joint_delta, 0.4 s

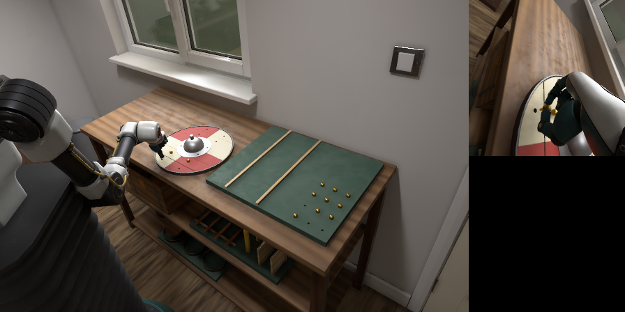R joints 14 1 81 10 -54 -32, 542 -231 37, 14 -17 -98, 90 42 5, 3, tips 18 34 106, 19 58 108, 7 44 66, -10 42 59, -22 41 53. Torso joints 460. Base. Camera -532 -626 814, 79 7 -60, 0 -99 -11

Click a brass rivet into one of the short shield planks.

R495492475481538493498t500502499i500497499m500500500r500500500l500500500 B500500500
